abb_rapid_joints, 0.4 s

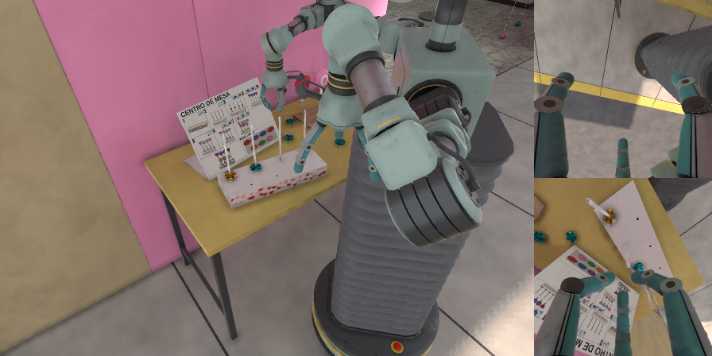R joints 95 47 -101 108 122 -99 25, 474 -240 304, 0 0 -100, 41 91 -1, 27, tips 0 -21 147, 19 11 146, -19 11 146. L joints 143 74 -95 133 -105 146 -82, 243 340 544, 0 0 -100, 0 -100 0, 142, tips 0 82 147, 71 -41 147, -71 -41 147. Torso joints 493. Base. Camera 253 909 988, 17 -73 -66, -98 -19 -4
T_ROB_R: MoveAbsJ [95.4,47.3,-100.7,108.2,121.9,-99.4,25.4], vmax, fine, tool0;
T_ROB_R: g_MoveTo 27.2;
T_ROB_R: Set_thumb [0.0,-21.4,146.6];
T_ROB_R: Set_index [18.9,11.0,146.3];
T_ROB_R: Set_middle [-18.7,10.6,146.3];
T_ROB_L: MoveAbsJ [142.7,74.2,-94.9,132.8,-105.2,146.4,-82.0], vmax, fine, tool0;
T_ROB_L: g_MoveTo 142.1;
T_ROB_L: Set_thumb [0.0,82.0,146.6];
T_ROB_L: Set_index [71.1,-41.0,146.5];
T_ROB_L: Set_middle [-71.1,-41.0,146.5];
Set_torso [493.4];
Set_base [0.0,0.0,0.0];

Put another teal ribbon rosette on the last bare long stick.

T_ROB_R: MoveAbsJ [95.3,51.8,-101.3,107.3,121.5,-99.1,26.5], vmax, fine, tool0;
T_ROB_R: g_MoveTo 32.0;
T_ROB_R: Set_thumb [0.0,-24.4,146.6];
T_ROB_R: Set_index [20.9,12.1,146.3];
T_ROB_R: Set_middle [-20.7,12.6,146.3];
T_ROB_L: MoveAbsJ [142.7,74.2,-94.9,132.9,-105.1,146.4,-81.9], vmax, fine, tool0;
Set_base [0.0,-0.1,0.0];
